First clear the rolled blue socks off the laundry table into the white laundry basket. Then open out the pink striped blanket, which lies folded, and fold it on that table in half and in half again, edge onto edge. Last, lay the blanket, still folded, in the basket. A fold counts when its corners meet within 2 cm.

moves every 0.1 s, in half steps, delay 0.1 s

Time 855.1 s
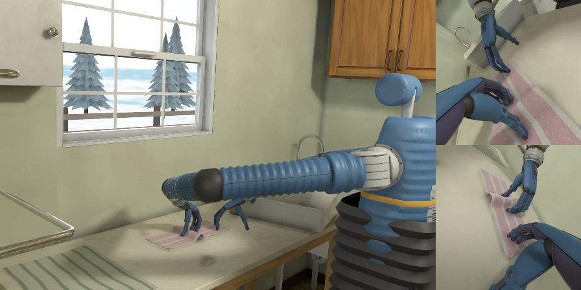C510 R527675712505600499401505510116t515473639i523611642m506611642r489611637e647606785 L478676694499600499433499425061t515497643i523421642m506421642r490420638e503588571

Rm500501500 L506492502t500501500i500501500
L507496504t499500500
L507502504t500499500
L504506501
L503504500
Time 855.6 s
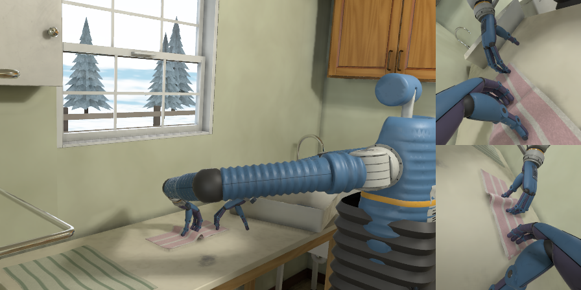C510 R527675712505600499401505510116t515473639i523611642m506611642r489611637e647606785 L479676695499600500434499425061t515497643i523421642m506421642r490420638e503588571

L503506500
Li499500500
hold
Lt500498500
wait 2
L504504501t500497500i500502500m500502500r500502500
L506504502499500502500t500495501i500505500m500505500r500505500
L507504504r500505500
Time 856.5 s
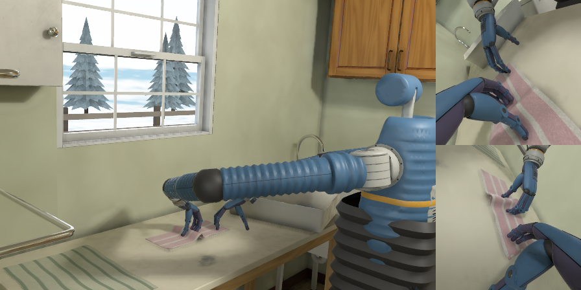C510 R527675712505600499401505510116t515473639i523611642m506611642r489611637e647606784 L479676695499600499433499425061t515497643i523422642m506421642r490421638e503588571

L507504504499500502500t500495500i500504500m500505500r500506500
Rm500501500 L507504504499500502500i500504500m500505500r500506500
L507504504496500502500t500495500i500504500m500505500r500506500
L507504504t500495500i500504500m500505500r500506500
L507504504t500495500i500504500m500505500r500506500
